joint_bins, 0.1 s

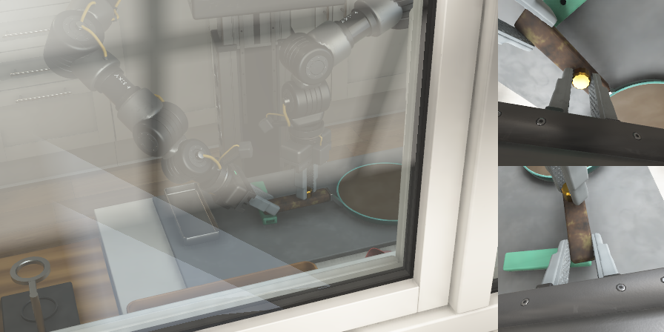R joints 75 31 -113 80 -21 28 50, 537 -89 59, -9 76 -64, 99 13 0, 29. L joints 84 -5 -107 70 -73 -1 27, 527 -11 76, 1 0 -100, -66 75 -1, 23. Torso joints 756. Camera 1884 -330 1003, -84 13 -53, 17 98 -4

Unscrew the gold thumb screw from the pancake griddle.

128 128 128 128 128 128 128 1 128 128 128 128 128 128 128 44 128
